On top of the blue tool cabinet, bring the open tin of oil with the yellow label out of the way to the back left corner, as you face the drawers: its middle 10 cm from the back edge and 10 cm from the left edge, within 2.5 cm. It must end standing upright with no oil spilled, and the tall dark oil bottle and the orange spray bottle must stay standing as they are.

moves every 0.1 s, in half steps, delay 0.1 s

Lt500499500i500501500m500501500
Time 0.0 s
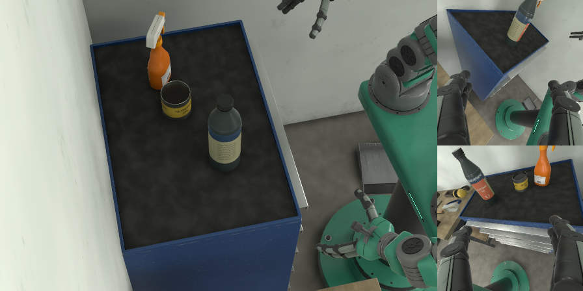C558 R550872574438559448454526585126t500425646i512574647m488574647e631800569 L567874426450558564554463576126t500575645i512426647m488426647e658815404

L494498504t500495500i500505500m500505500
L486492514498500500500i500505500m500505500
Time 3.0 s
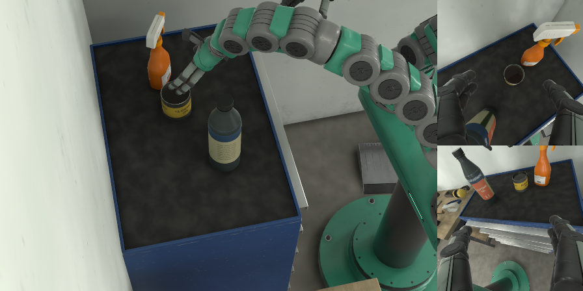C558 R551872574438559448454526585126t500425646i512574647m488574647e631800569 L478866528448583521536499593115t500566645i512435646m488435646e575814493

L514602522500486508500
L520596508502484508500
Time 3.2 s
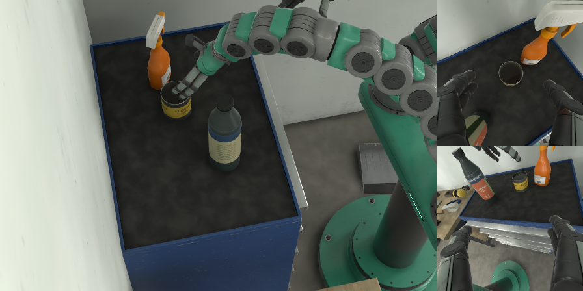C558 R551872574438559448454526585126t500425646i512574647m488574647e631800569 L479878532446582519533500594115t500566645i512435646m488435646e577817500

L518574496502486508500
L514552490500490506500
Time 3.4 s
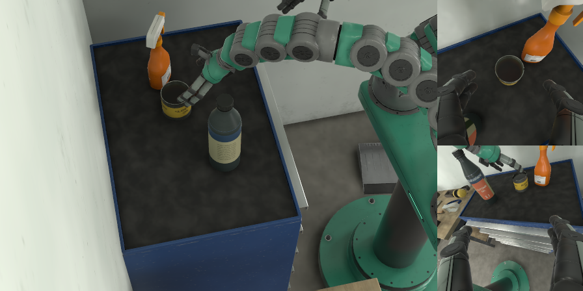C558 R551872574438559448454526585126t500425646i512574647m488574647e631800569 L482887533443580517528500596115t500566645i512435646m488435646e581819506

L510528490500494502500
hold
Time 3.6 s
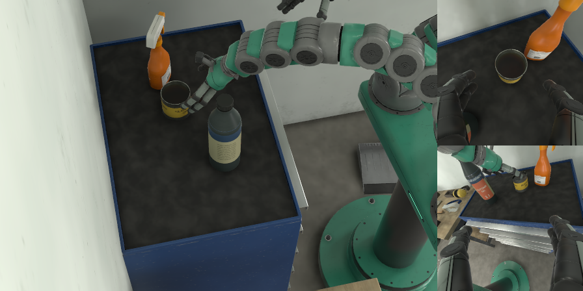C558 R551872574438559448454526585126t500425646i512574647m488574647e631800569 L483892532441579515525500597115t500566645i512435646m488435646e584821508

hold
hold
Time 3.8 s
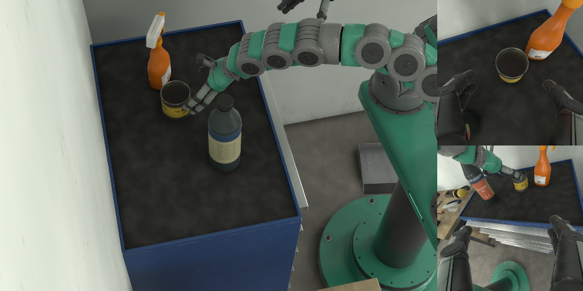C558 R551872574438559448454526585126t500425646i512574647m488574647e631800569 L483892531440579515524500597115t500566645i512435646m488435646e585821509

L496508500t500498500i500501500m500501500
L490516502t500494501i500504501m500504501
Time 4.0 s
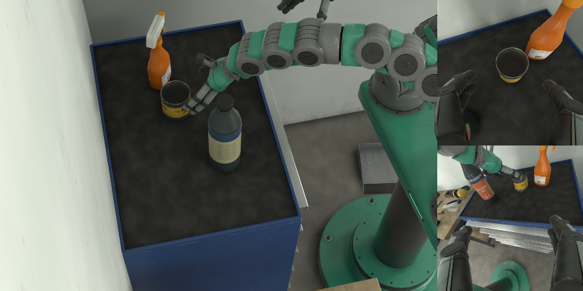C558 R551872574438559448454526585126t500425646i512574647m488574647e631800569 L483892531441579515524500597115t500566645i512435646m488435646e585821509

L480530506t500497500i500502500m500502500
L472542510t500498500i500502500m500502500
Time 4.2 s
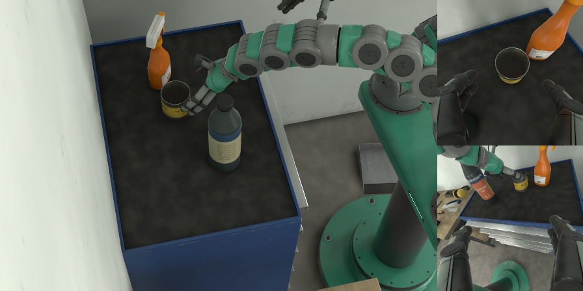C558 R551872574438559448454526585126t500425646i512574647m488574647e631800569 L481894532441579515524500597109t500563646i512437647m488437647e583822509

L466550510t500494501i500506501m500506501
L464552510t500498500i500504500m500504500
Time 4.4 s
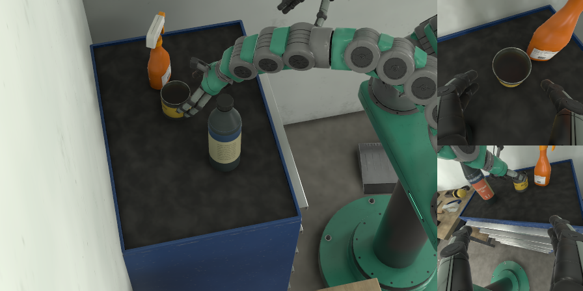C558 R551872574438559448454526585126t500425646i512574647m488574647e631800569 L478900533441579515524500597107t500562646i512438647m488438647e580826509

L468544510t500498500i500504500m500504500
L474536508t500499499i500503499m500503499
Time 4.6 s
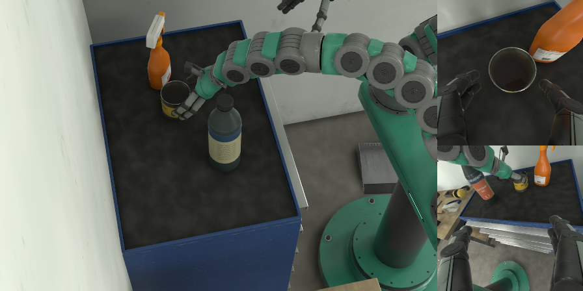C558 R551872574438559448454526585126t500425646i512574647m488574647e631800569 L474905534441579514524500597101t500559646i512442647m488442647e575830509

L480528504i500504500m500504500
L486518502t500495500i500506500m500506500
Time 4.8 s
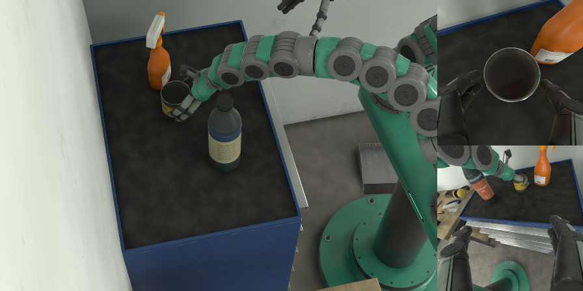C558 R551872574438559448454526585126t500425646i512574647m488574647e631800569 L472909535441580514524500597098t500559646i512444647m488444647e572834510

L492508502t500490500i500510500m500510500
L496502502t500490500i500511500m500511500
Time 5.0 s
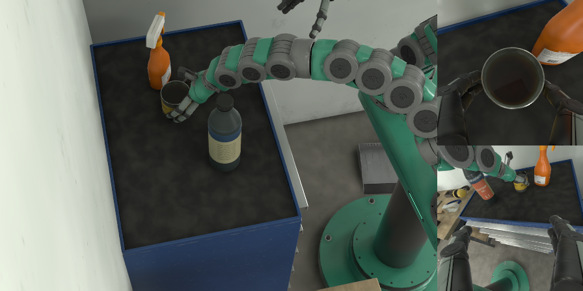C558 R551872574438559448454526585126t500425646i512574647m488574647e631800569 L470911535441579515524500597092t500556646i512447647m488447647e570836509

L498500502t500492500i500511500m500511500
L498502502t500494500i500505500m500505500
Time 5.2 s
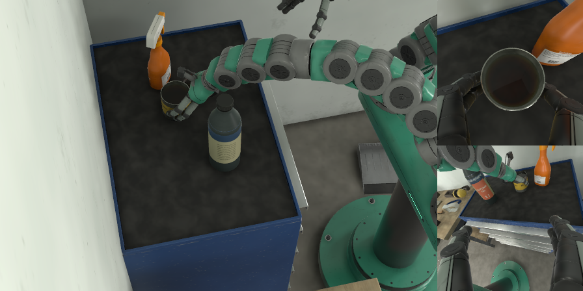C558 R551872574438559448454526585126t500425646i512574647m488574647e631800569 L470911535441579515524500597078t500549646i512454647m488454647e570836509

L498502500t500505500i500501500m500501500
Lt500498501i500505500m500504500
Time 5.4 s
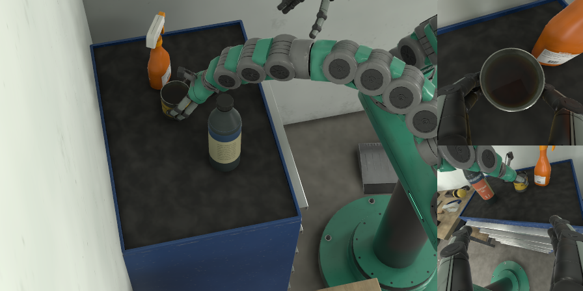C558 R551872574438559448454526585126t500425646i512574647m488574647e631800569 L470911535441579515524500597075t500549646i512456647m488457647e570836509

Lt500490500i500510499m500509499
Lt500484500i500513499m500512499
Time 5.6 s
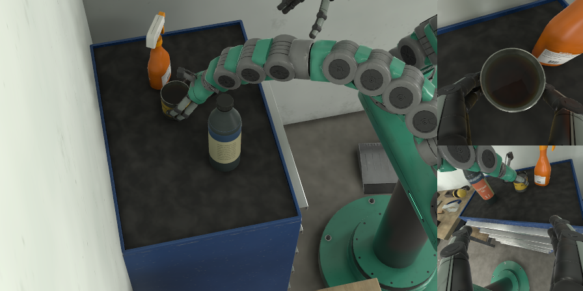C558 R551872573438559448454526585126t500425646i512574647m488574647e631800569 L470911535441579515524500597075t500550646i512457647m488458647e570836509

Lt500486499
L500494500t500482498i500517498m500515498
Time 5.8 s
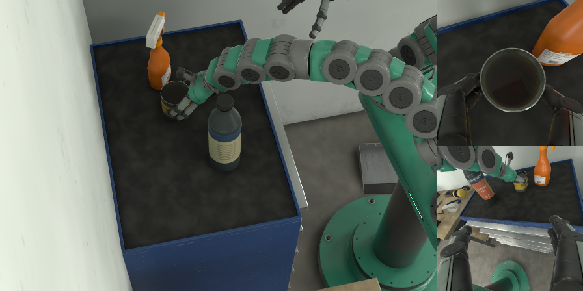C558 R551872574438559448454526585126t500425646i512574647m488574647e631800569 L470911535441579515524500597073t500548646i512458647m488459647e570836509

L500486500
L500472500
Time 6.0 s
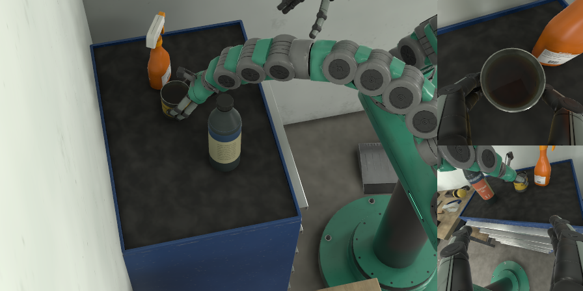C558 R551872574438559448454526585126t500425646i512574647m488574647e631800569 L470910535441579515524500597072t500548646i512458647m488460647e570836509

L500462498i500516498
L502454492
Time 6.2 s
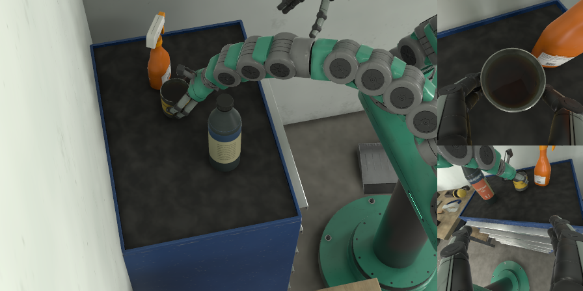C558 R551872574438559448454526585126t500425646i512574647m488574647e631800569 L470907535441579515524500597072t500548646i512459647m488460646e570835509

L502458488
L502470488
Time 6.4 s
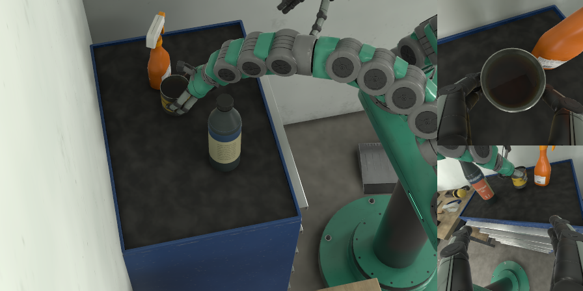C558 R551872574438559448454526585126t500425646i512574647m488574647e631800569 L470902534441579515524500597072t500548646i512459647m488460646e571833508

L502484490
L502494494
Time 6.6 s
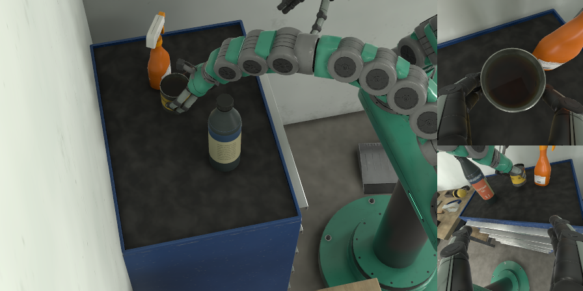C558 R551872574438559448454526585126t500425646i512574647m488574647e631800569 L470900533441579515524500597072t500548646i512459647m488460646e571831507

hold
hold
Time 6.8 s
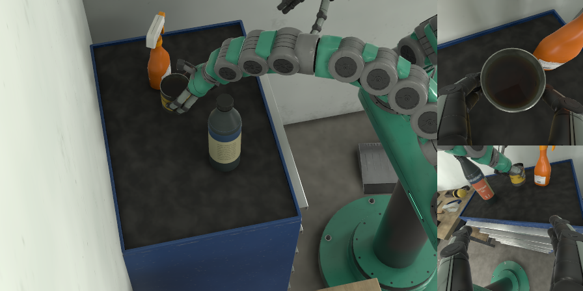C558 R551872574438559448454526585126t500425646i512574647m488574647e631800569 L470900532441579515524500597072t500548646i512459647m488460646e572830506

L500494496500496502500
L500488492500494502500
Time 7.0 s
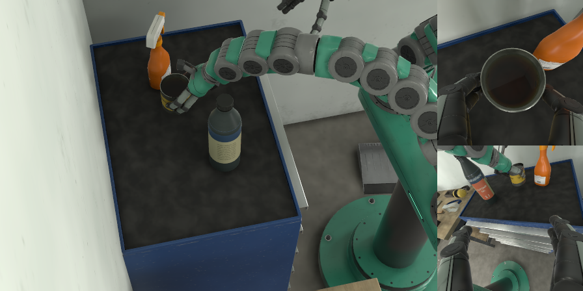C558 R551872574438559448454526585126t500425646i512574647m488574647e631800569 L470900532440579515524500597072t500548646i512459647m488460646e572830506

L500478486500488500500
L494468478500482500500
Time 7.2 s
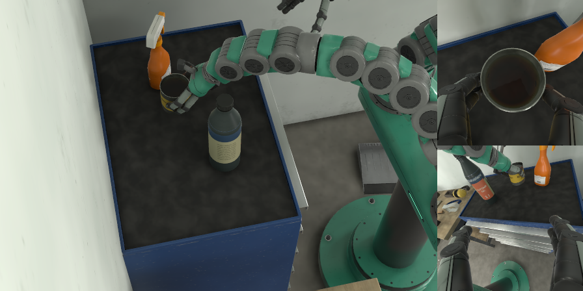C558 R551872574438559448454526585126t500425646i512574647m488574647e631800569 L470898531440579513521500598072t500548646i512459647m488460646e572830507

L482458466500478500500
L466450456500476500500
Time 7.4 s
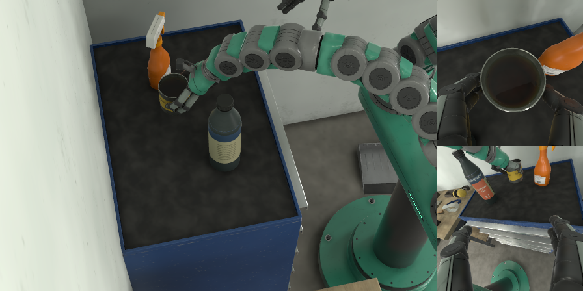C558 R551872574438559448454526585126t500425646i512574647m488574647e631800569 L469894528439579508513500599072t500548646i512459647m488460646e573829507

L450448450500476500500
L436450444502480500500e434520452
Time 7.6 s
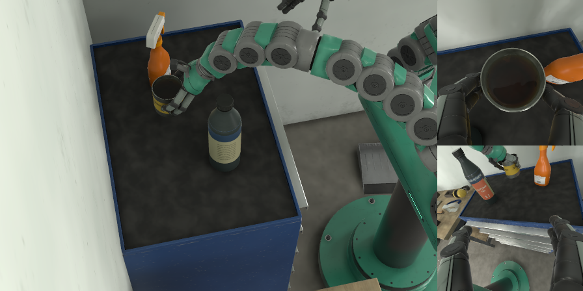C558 R551872574438559448454526585126t500425646i512574647m488574647e631800569 L465889523439579502504501600072t500548646i512459647m488460646e570830504

L430464437502486500500e428528449
L431472428500492502500e434530452
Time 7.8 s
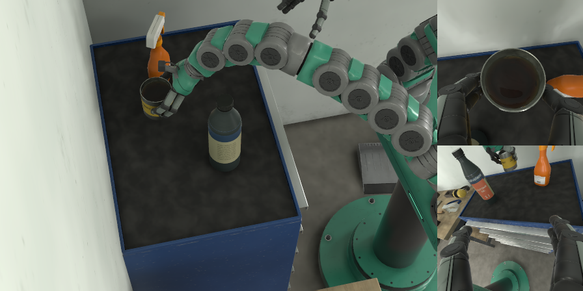C558 R551872574438559448454526585126t500425646i512574647m488574647e631800569 L458883517439579498497500600072t500548646i512459647m488460646e562832499

R500500500 L441482418e450522452
L451492414e462518448
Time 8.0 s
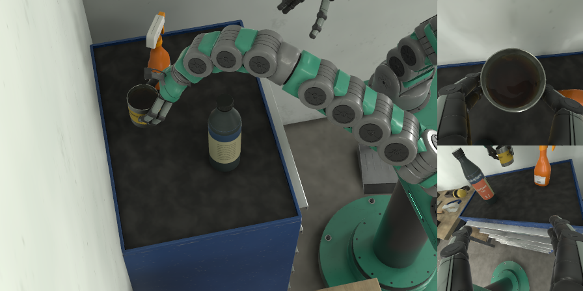C558 R551872573438559448454526585126t500425646i512574647m488574647e631800569 L451881509439579497495500600072t500548646i512459647m488460646e554836493

L467500406500502502500
L483508406500504502500
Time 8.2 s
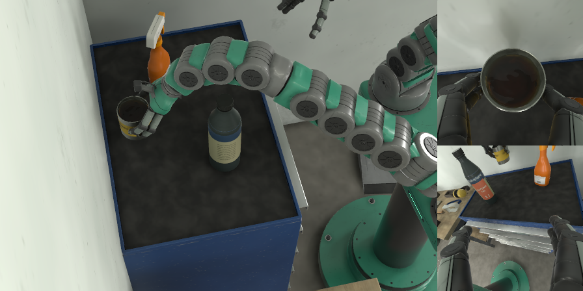C558 R551872573438559448454526585126t500425646i512574647m488574647e631800569 L446881499439579497495500600072t500548646i512459647m488460646e550838487

L501512402500504502500
L517524404500504500500
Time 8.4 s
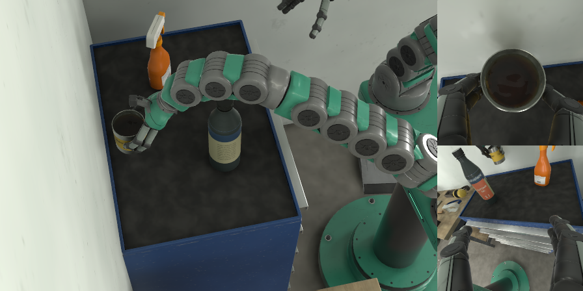C558 R551872574438559448454526585126t500425646i512574647m488574647e631800569 L445882488439579498496500600072t500548646i512459647m488460646e549837481

L529524408500504500500
L537530412500504500500
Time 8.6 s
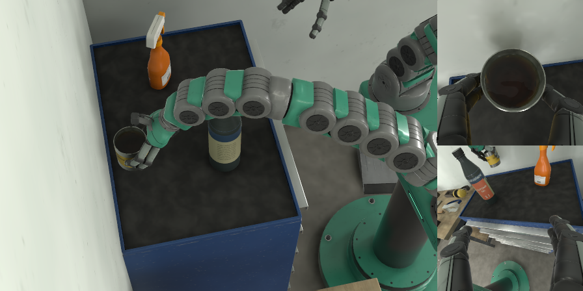C558 R551872574438559448454526585126t500425646i512574647m488574647e631800569 L447885478438579499498500600072t500548646i512459647m488460646e552833475

L543538420
L545546428
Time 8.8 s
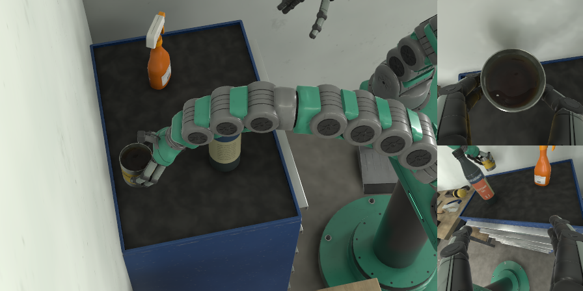C558 R551872574438559448454526585126t500425646i512574647m488574647e631800569 L451889469438578500500500600072t500548646i512459647m488460646e556829470

L542552446500498498500
L532556462500496498500
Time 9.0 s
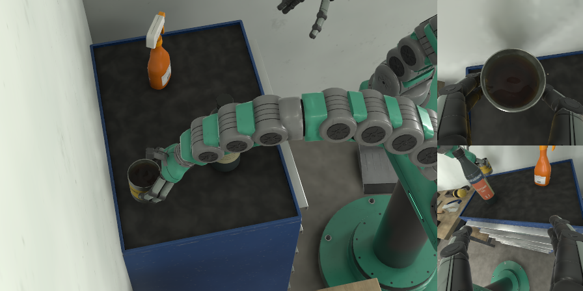C558 R551872574438559448454526585126t500425646i512574647m488574647e631800569 L456894461438578500500500600072t500548646i512459647m488460646e560827466

L520558476
L512554488498498498500
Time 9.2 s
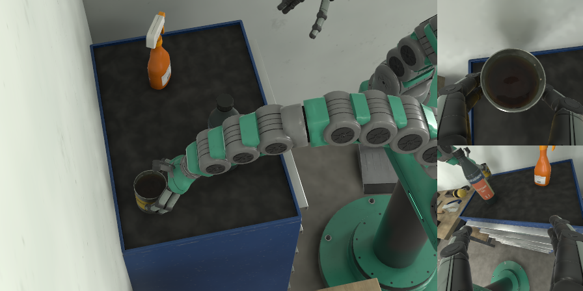C558 R551872574438559448454526585126t500425646i512574647m488574647e631800569 L459901458438579499498499600072t500548646i512459647m488460646e562827464

L504540496498498500500
L502528500
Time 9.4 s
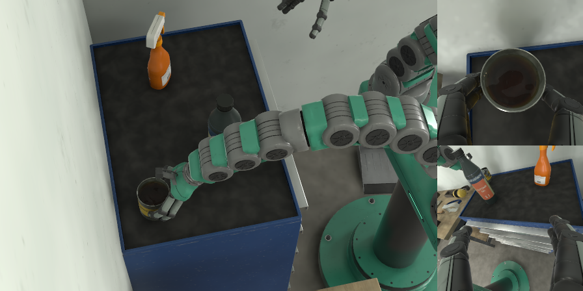C558 R551872574438559448454526585126t500425646i512574647m488574647e631800569 L460907457438579499498500600072t500548646i512459647m488460646e562829463

L502520500
L500514500
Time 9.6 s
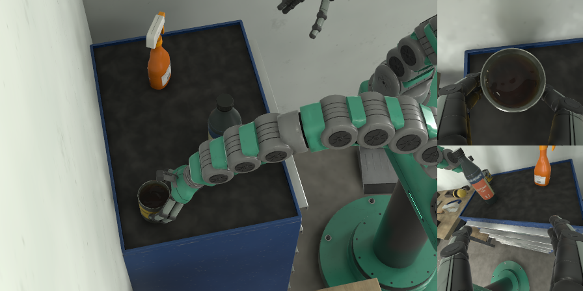C558 R551872574438559448454526585126t500425646i512574647m488574647e631800569 L460910457438579498497500600072t500548646i512459647m488460646e561830464

L500508500
hold
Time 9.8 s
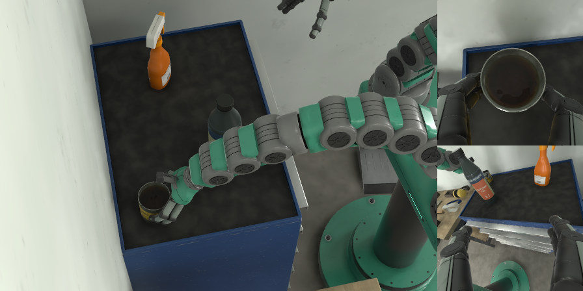C558 R551872574438559448454526585126t500425646i512574647m488574647e631800569 L460911457438579498497500600072t500548646i512459647m488460646e561831464

hold
hold
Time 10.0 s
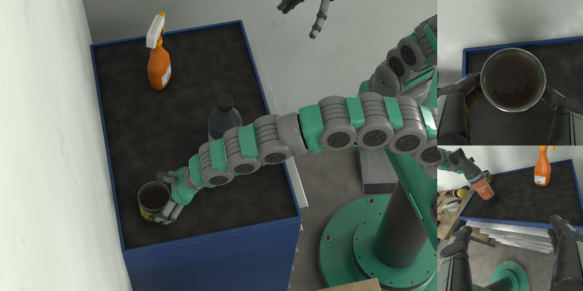C558 R551872574438559448454526585126t500425646i512574647m488574647e631800569 L460911457438579498497500600072t500548646i512459647m488460646e561831464

hold
hold
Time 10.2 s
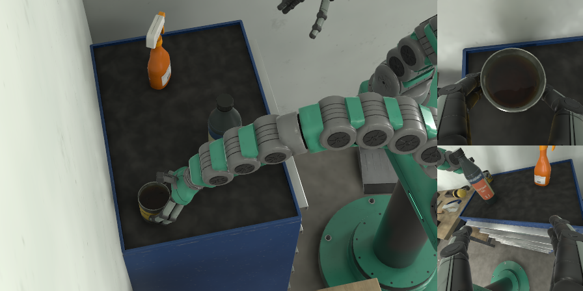C558 R551872574438559448454526585126t500425646i512574647m488574647e631800569 L460911457438579498497500600072t500548646i512459647m488460646e561831464

Li500515498
Lt500489500i500507500m500506500
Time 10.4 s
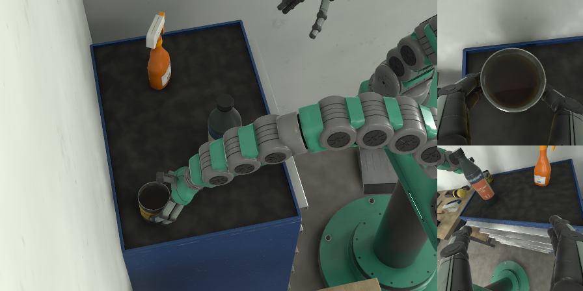C558 R551872574438559448454526585126t500425646i512574647m488574647e631800569 L460911457439579498497500600072t500548646i512459647m488460646e561831464

Lt500499500i500496500m500495500
Lt500503500i500491500m500490500
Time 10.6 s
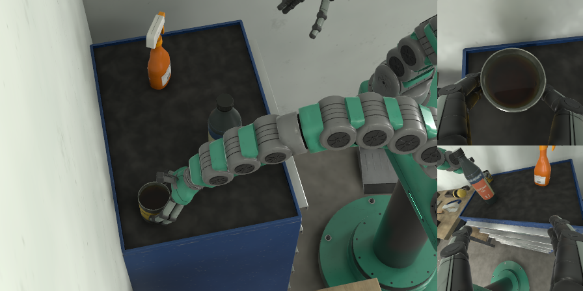C558 R551872574438559448454526585126t500425646i512574647m488574647e631800569 L460911457439579498497500600073t500548646i512458647m488459647e561831464

L500502500t500504500i500491500m500490500
hold
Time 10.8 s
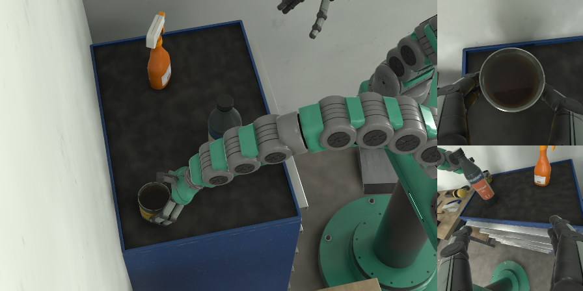C558 R551872574438559448454526585126t500425646i512574647m488574647e631800569 L460911457439579498497500600080t500550646i512453647m488453647e561831464

Lt500501500i500498500m500498500
hold
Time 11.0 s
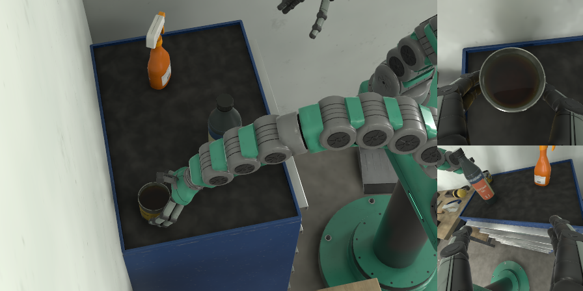C558 R551872574438559448454526585126t500425646i512574647m488574647e631800569 L460911457439579498497500600086t500552646i512449647m488449647e561831464

L502496500t500503500i500497500m500497500
L508490500t500509500i500491500m500491500
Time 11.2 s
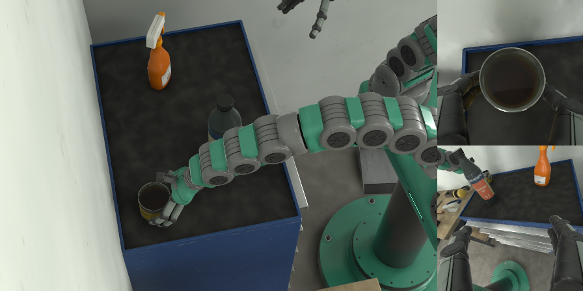C558 R551872574438559448454526585126t500425646i512574647m488574647e631800569 L460911457439579498497500600085t500552646i512449647m488449647e561831464

L518478502t500513500i500486500m500486500
L530460502t500516500i500484500m500484500
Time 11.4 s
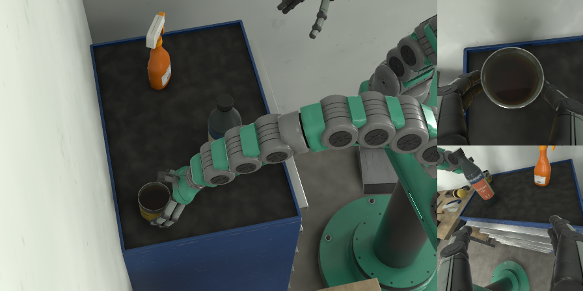C558 R551872574438559448454526585126t500425646i512574647m488574647e631800569 L461910457439579498497500600097t500557646i512443647m488444647e562831464

L540442502t500515500i500485500m500485500
L548428502
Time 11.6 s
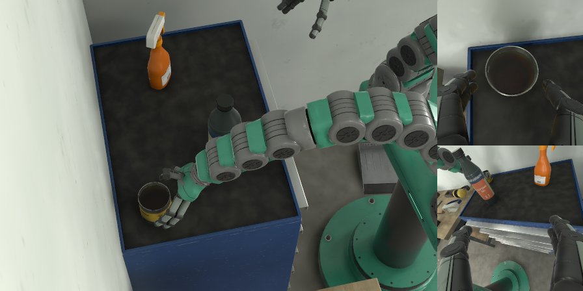C558 R551872574438559448454526585126t500425646i512574647m488574647e631800569 L465905457438579498497500600119t500568646i512432647m488433647e565827464

L554422502t500505499i500496499
L556416502
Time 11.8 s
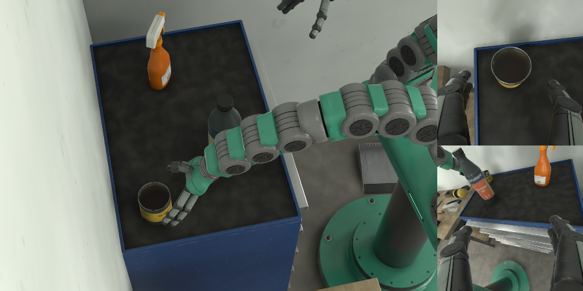C558 R551872574438559448454526585126t500425646i512574647m488574647e631800569 L470897457438578498497500600126t500574646i512426647m488426647e571822465

L554422502
L548430500
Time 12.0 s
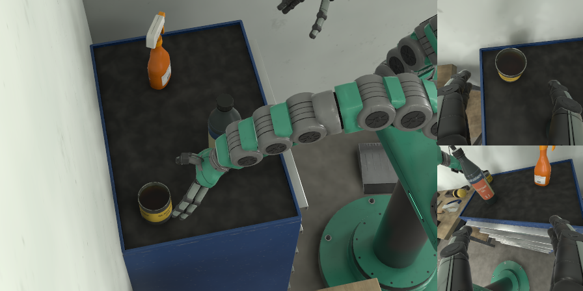C558 R551872574438559448454526585126t500425646i512574647m488574647e631800569 L476888457438578498497500600126t500575645i512426647m488426647e578815466

L536442500
L522462500
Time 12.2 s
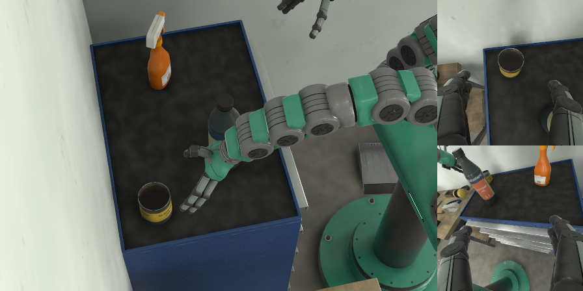C558 R551872574438559448454526585126t500425646i512574647m488574647e631800569 L481881457438578498497500600126t500575645i512426646m488426647e584810467

L514476500
hold
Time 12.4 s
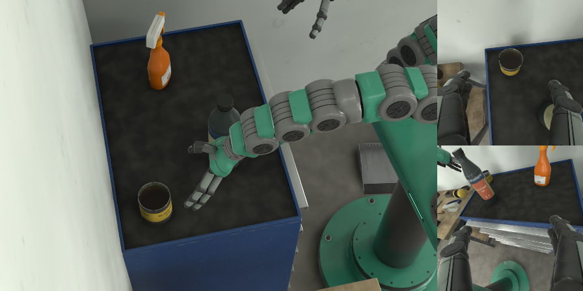C558 R551872574438559448454526585126t500425646i512574647m488574647e631800569 L483878457438579498497500600126t500575645i512426646m488426647e587808467

hold
hold
